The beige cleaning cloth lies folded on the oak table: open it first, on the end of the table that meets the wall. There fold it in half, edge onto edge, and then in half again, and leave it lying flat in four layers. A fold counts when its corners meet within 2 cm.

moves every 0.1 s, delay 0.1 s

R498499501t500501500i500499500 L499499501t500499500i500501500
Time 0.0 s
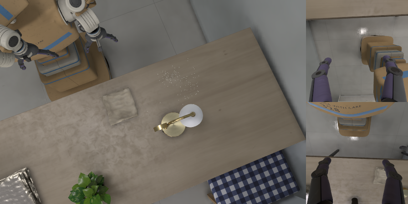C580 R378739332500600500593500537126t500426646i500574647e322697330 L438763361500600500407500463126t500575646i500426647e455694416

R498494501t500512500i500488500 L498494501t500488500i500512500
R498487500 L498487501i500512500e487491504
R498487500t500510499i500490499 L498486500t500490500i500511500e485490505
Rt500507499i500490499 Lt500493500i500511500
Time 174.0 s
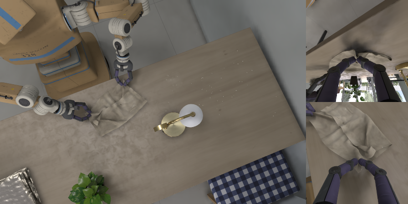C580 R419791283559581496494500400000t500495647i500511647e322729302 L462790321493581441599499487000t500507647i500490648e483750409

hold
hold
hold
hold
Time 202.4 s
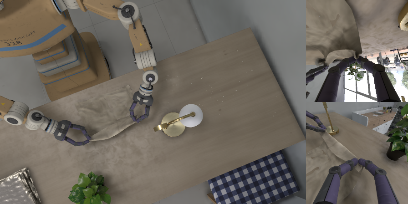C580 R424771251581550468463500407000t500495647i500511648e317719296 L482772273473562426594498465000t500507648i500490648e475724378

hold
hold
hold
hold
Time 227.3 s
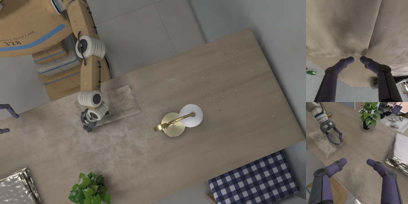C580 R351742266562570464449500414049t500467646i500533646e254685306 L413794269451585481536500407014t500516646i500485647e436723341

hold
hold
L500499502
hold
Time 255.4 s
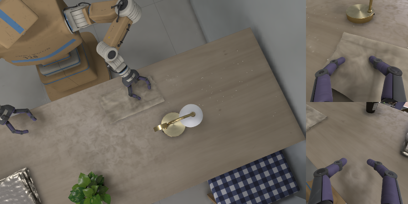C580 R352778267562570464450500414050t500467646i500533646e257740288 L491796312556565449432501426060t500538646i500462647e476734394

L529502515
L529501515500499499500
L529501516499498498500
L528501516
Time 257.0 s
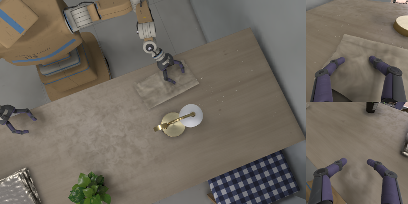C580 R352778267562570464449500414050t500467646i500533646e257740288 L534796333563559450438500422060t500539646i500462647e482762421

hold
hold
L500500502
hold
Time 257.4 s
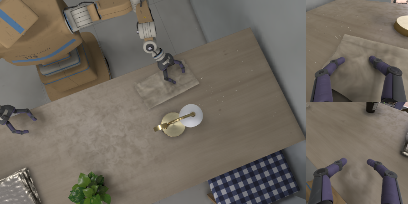C580 R352778267562570464449500414050t500467646i500533646e257740288 L534796333564559450438501422060t500539646i500462646e482762421

hold
hold
hold
hold
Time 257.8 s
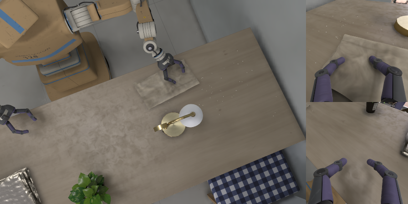C580 R352778267562570464449500414050t500467646i500533646e257740288 L534796333564559450438500422060t500539646i500462646e482763421

hold
hold
hold
hold
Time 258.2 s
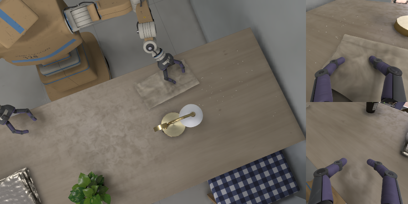C580 R352778267562570464449500414050t500467646i500533646e257740288 L534796333564559450438500422060t500539646i500462646e482763421

hold
hold
hold
hold
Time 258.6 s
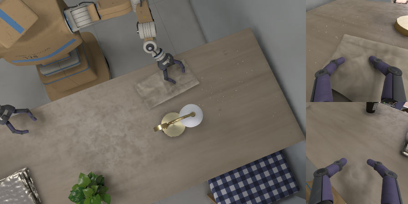C580 R352778267562570464449500414050t500467646i500533646e257740288 L534796333564559450438500422060t500539646i500462646e482763421

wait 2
L502501502
L511501506500498499500
L520501509500497499500
L524502511500496499500
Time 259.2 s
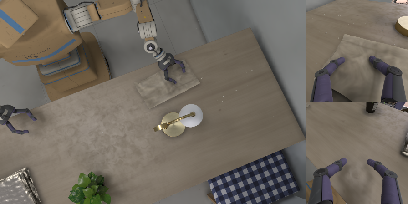C580 R352778267562570464449500414050t500467646i500533646e257740288 L537796334565558451439501421060t500539646i500462646e482763422

L525502511500496499500
L525502512500496499500
L525502512500496499500
L525502512500496499500
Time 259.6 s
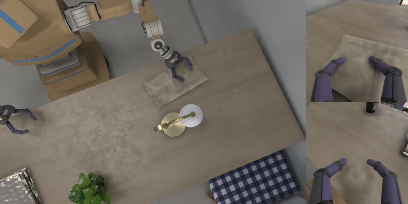C580 R352778267562570464449500414050t500467646i500533646e257740288 L547796338568557454443501418060t500539646i500462646e482764422

L524502511500496499500
L524502511500496499500i500499501
L524502511500495498500
L525502510499492498500
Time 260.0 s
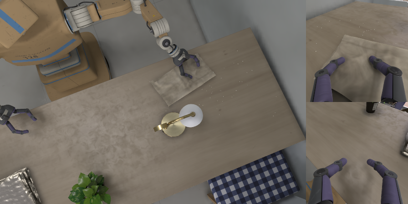C580 R352778267562570464449500414050t500467646i500533646e257740288 L557797342571556457448501415060t500539646i500462647e482763421

L525502510499490497500
L524502510499489497500
L525502510499488497500
L525501509499488497500i500499500
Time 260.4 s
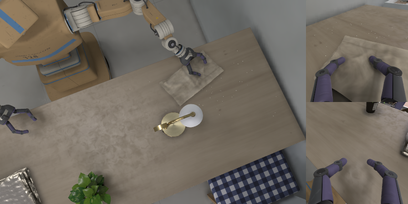C580 R352778267562570464449500414050t500467646i500533646e257740288 L568797346578552466460501408060t500539646i500462647e483760415

L524501508499489497500
L525500508499488496500
L525500508500486496500
L525500507500485496500
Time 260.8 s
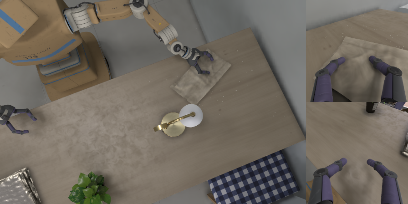C580 R352778267562570464449500414050t500467646i500533646e257740288 L579797349585548479476501403059t500538646i500462647e484756405

L524499506500485496500
L524498506500485496500
L521498505500486496500
Li500499499
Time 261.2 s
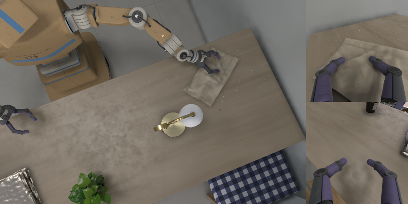C580 R352778267562570464449500414050t500467646i500533646e257740288 L591796351590543499498501400060t500538646i500462647e482759384

L501498501i500500499
hold
R499499501
L497498501
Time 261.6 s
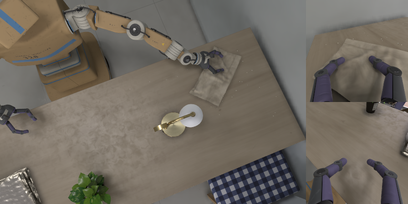C580 R352778267562570464449500414050t500467646i500533646e257740288 L592796352591542501501501400059t500538646i500462646e481760380

hold
Lt500501501
hold
Lt500501500
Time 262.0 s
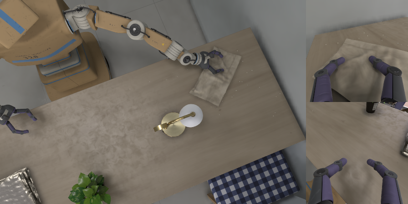C580 R352778267562570464449500414050t500467646i500533646e257740288 L592796351591542501501501400060t500538647i500462646e481760381

Li500500501
hold
hold
hold
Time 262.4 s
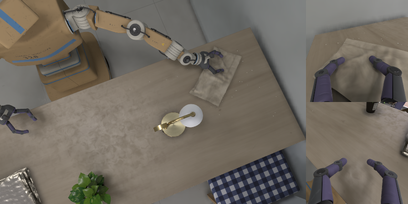C580 R352778267562570464449500414050t500467646i500533646e257740288 L592796351591542501501501400060t500539646i500462647e481760381

hold
hold
hold
hold
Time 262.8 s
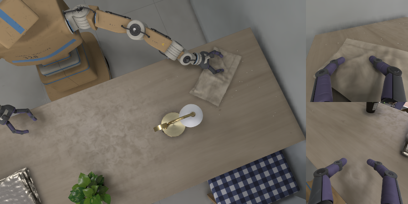C580 R352778267562570464449500414050t500467646i500533646e257740288 L592796351591542501501501400060t500539646i500462647e481760381

hold
hold
hold
hold
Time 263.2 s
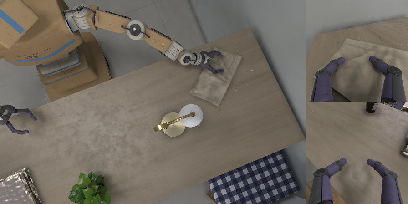C580 R352778267562570464449500414050t500467646i500533646e257740288 L592796351591542501501501400060t500539646i500462647e481760381

hold
hold
Lt500500499
hold
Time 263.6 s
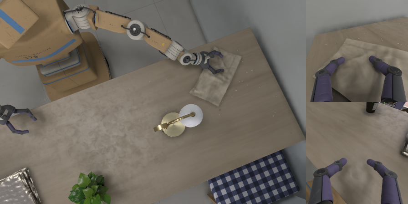C580 R352778267562570464449500414050t500467646i500533646e257740288 L592796351591542501501501400060t500539646i500462647e481760381

hold
hold
hold
hold
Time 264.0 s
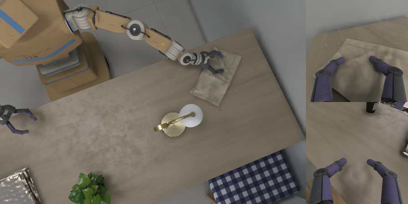C580 R352778267562570464449500414050t500467646i500533646e257740288 L592796351591542501501501400060t500539645i500462647e481760381

Lt500500501
hold
Lt500499501
hold
